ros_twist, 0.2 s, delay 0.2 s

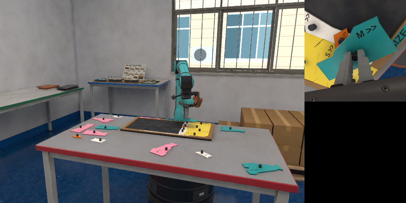R 440 104 70, 0 2 -100, -74 -67 -1, 11. Base. Camera 1852 340 477, -93 -31 -21, -31 95 0

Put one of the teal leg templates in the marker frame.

twist: {linear: {x: -0.032, y: -0.109, z: -0.023}, angular: {x: -0.01, y: 0.00, z: 0.63}}
gripper: {position: 0.000}
cmd_vel: {linear: {x: 0.000, y: 0.000}, angular: {z: 0.00}}
